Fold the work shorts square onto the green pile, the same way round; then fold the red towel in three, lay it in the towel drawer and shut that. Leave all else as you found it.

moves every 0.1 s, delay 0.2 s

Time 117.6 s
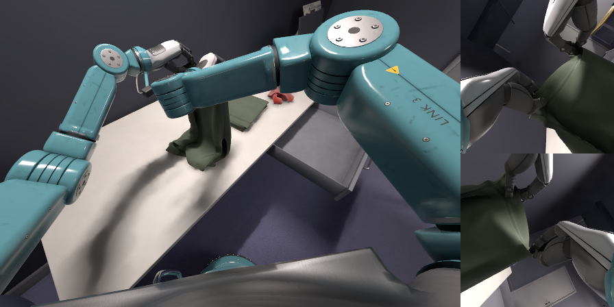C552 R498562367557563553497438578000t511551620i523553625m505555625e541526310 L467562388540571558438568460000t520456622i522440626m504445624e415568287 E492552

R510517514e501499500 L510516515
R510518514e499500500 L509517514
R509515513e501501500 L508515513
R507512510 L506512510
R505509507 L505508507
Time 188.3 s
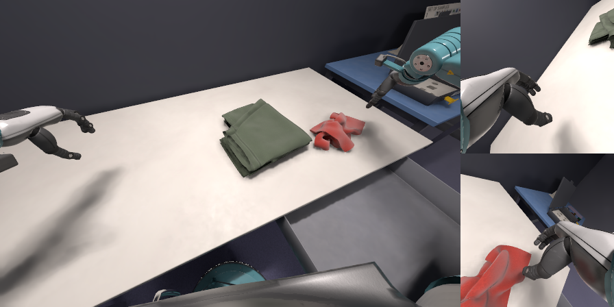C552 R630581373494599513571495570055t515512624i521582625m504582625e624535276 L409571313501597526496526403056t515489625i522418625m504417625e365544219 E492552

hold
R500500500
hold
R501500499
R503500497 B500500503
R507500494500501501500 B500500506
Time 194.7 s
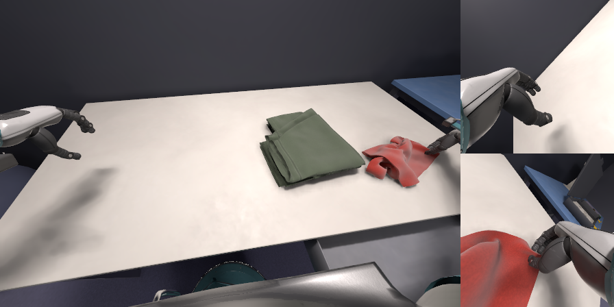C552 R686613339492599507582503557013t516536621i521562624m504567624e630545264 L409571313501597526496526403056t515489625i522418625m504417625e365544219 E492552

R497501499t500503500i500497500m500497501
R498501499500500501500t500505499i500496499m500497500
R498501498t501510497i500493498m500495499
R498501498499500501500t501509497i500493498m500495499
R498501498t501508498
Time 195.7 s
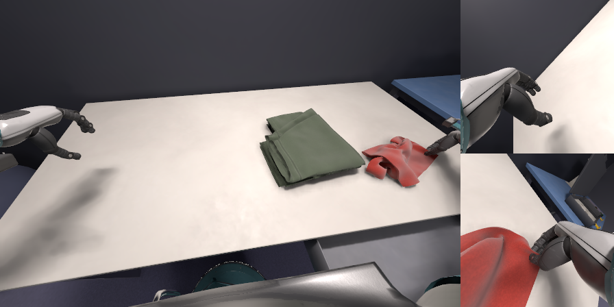C552 R684613337489599505582506557002t516541622i520558623m504559623e630544262 L409571313501597526496526403056t515489625i522418625m504417625e365544219 E492552

R498501499499500502500t501511496m500496499
R498501499
R498501499i499491497
hold
hold
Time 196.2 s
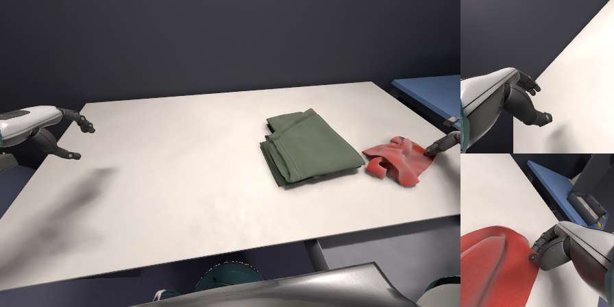C552 R683613336487599504582509557001t516541622i521557624m504558624e631544262 L409571313501597526496526403056t515489625i522418625m504417625e365544219 E492552

hold
Rt501512496
hold
Ri500490497m500496499
hold
Rt501512495m501495498
R500500499t501513495i499489496
R500494498501500498500
R501486497503500496500
R501476495504500494500
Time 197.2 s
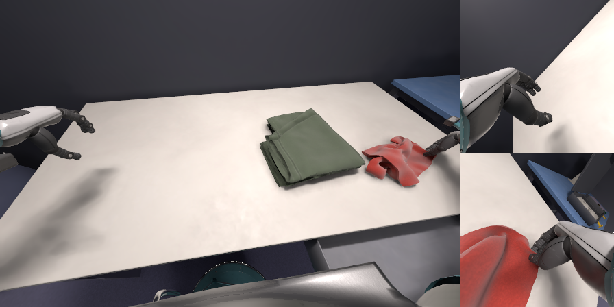C552 R682612336488599504582508557001t516541623i521556624m505557624e631543260 L409571313501597526496526403056t515489625i522418625m504417625e365544219 E492552

R500469493505500493500t501511496i500491497m500496499
R500465491506500492500t501505499i500495499m500498500
R500463490506500492500t501503499i500496499m500499500
R499462488505499492500t501505498i500495498m500498499e505498469
R498463486504499493500t501508498i499493498m500497499e502500469
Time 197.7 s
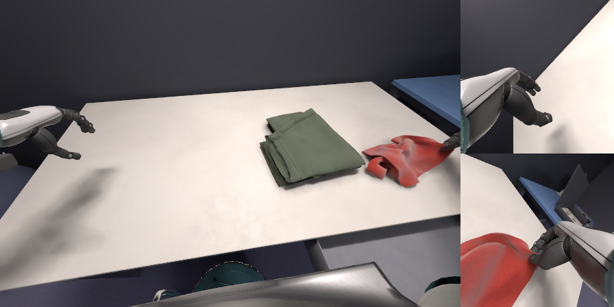C552 R683597332501599513582492557002t515540623i521556625m504557625e635539245 L409571313501597526496526403056t515489625i522418625m504417625e365544219 E492552

R497464484504499493500t501510497i499492497m500496499e501502470
R496464483504498493500t501512496i499491496m500496498
R495464482504498493500t502514495i499489496m500494498
R494464482503499494500t502515494i499488495m500494497
R493464483503499494500
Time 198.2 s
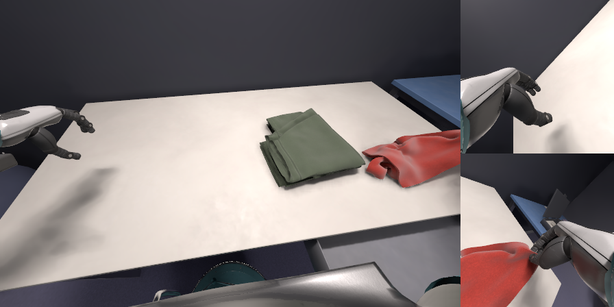C552 R682577324513597521578477558001t515541623i521557625m504557625e635539230 L409571313501597526496526403056t515489625i522418625m504417625e365544219 E492552

R492465485504498493500t502515494i500487495e497503479
R491465487504498493500
R490465489504497494500t502512495i500489496m501495498
R488466490503497494500t500507498i499493498m500497499
R486466491503496493500t500505498i499494498m500498499
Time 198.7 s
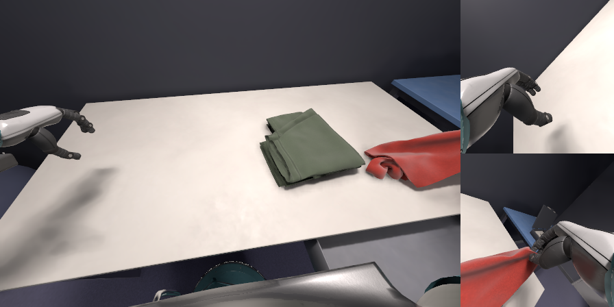C552 R678558317524593528573464558000t516541623i522556625m504556625e633540220 L409571313501597526496526403056t515489625i522418625m504417625e365544219 E492552

R484466491504496493500e497502489
R482466491504496494500e497503490
R480466491504496494500e498503493
R478467492503496494500
R478469493503496494500
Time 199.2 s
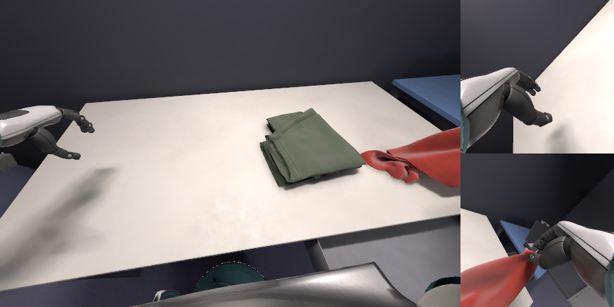C552 R669540313533587536564452560001t516540623i521556625m504556625e632540214 L409571313501597526496526403056t515489625i522418625m504417625e365544219 E492552

R479472495503496494500
R483477497503497495500
R487484497502498497500
R493491498
hold
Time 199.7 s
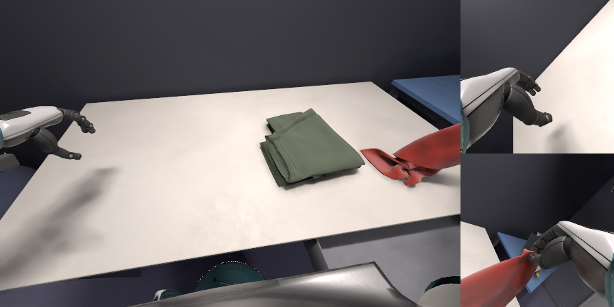C552 R660527310539582542556443560001t516540623i521556625m504556625e631540212 L409571314501597526496526403056t515489625i522418625m504417625e365544219 E492552

hold
hold
hold
hold
hold
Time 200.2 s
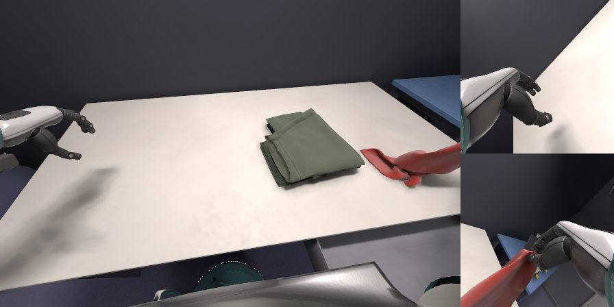C552 R659526310538582542555443561001t516540623i521556625m504556625e631540213 L409571314501597526496526403056t515489625i522418625m504417625e365544219 E492552

hold
hold
hold
hold
hold
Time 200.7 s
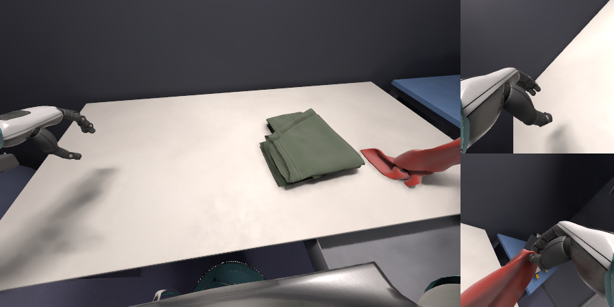C552 R659527310538582542555443561001t516540623i521556625m504556625e631540213 L409571314501597526496526403056t515489625i522418625m504417625e365544219 E492552

hold
hold
E494495
E473478
E442454
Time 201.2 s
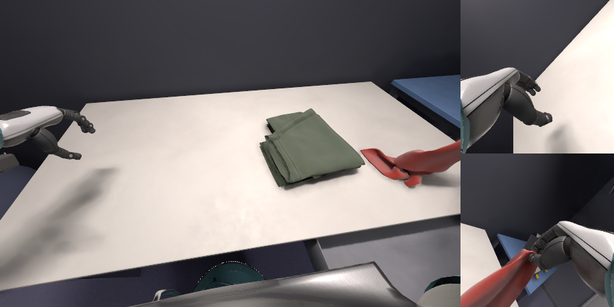C551 R659527311538582542555443561001t516540623i521556625m504556625e632540213 L408571313501597526496526403056t515489625i522418625m504417625e365544218 E492552

E414431
E401421
E410428
E438451
hold
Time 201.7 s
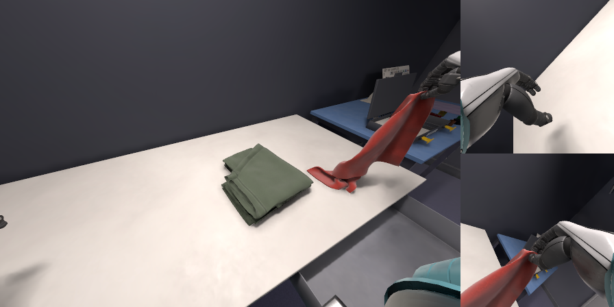C533 R614533365518582554526443578001t516540623i521556625m504556625e628546264 L383578267491597524535526410056t515489625i522418625m504417625e381551163 E468533

hold
hold
hold
hold
hold
